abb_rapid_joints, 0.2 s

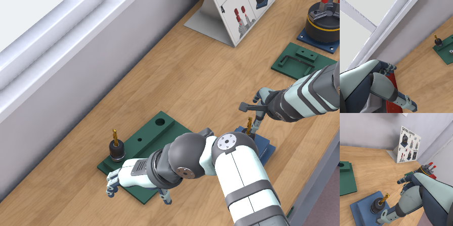R joints 161 -5 -26 140 11 10 64, 385 -408 171, 30 5 -95, 19 -98 1, 59, tips 13 -10 103, 13 88 104, 5 37 62, -9 34 55. L joints 152 -2 58 84 60 -29 -4, 509 -18 347, 0 0 -100, -100 0 0, 81, tips 13 10 103, 18 -89 104, 3 -89 105, -11 -90 102. Torso joints 729. Base. Camera 258 470 1229, 23 -59 -77, -94 -35 -1
T_ROB_R: MoveAbsJ [160.5,-4.8,-26.0,140.2,11.3,9.6,63.8], vmax, fine, tool0;
T_ROB_R: g_MoveTo 59.4;
T_ROB_R: Set_thumb [12.7,-9.6,103.2];
T_ROB_R: Set_index [13.2,88.1,103.9];
T_ROB_R: Set_middle [5.3,36.7,62.4];
T_ROB_R: Set_ring [-8.6,34.1,55.3];
T_ROB_L: MoveAbsJ [152.4,-1.8,58.3,83.7,60.3,-28.6,-4.2], vmax, fine, tool0;
T_ROB_L: g_MoveTo 80.6;
T_ROB_L: Set_thumb [12.6,10.3,103.3];
T_ROB_L: Set_index [17.8,-89.0,104.3];
T_ROB_L: Set_middle [3.3,-89.5,105.3];
T_ROB_L: Set_ring [-10.6,-90.1,102.1];
Set_torso [729.2];
Set_base [0.0,0.0,0.0];

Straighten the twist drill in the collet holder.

T_ROB_R: MoveAbsJ [164.4,-6.0,-26.1,139.5,10.4,4.0,56.6], vmax, fine, tool0;
T_ROB_R: g_MoveTo 60.3;
T_ROB_R: Set_thumb [12.8,-10.5,102.9];
T_ROB_R: Set_index [13.4,88.7,103.6];
T_ROB_R: Set_middle [5.3,36.7,62.5];
T_ROB_R: Set_ring [-8.6,34.2,54.8];
Set_base [0.1,0.0,0.0];
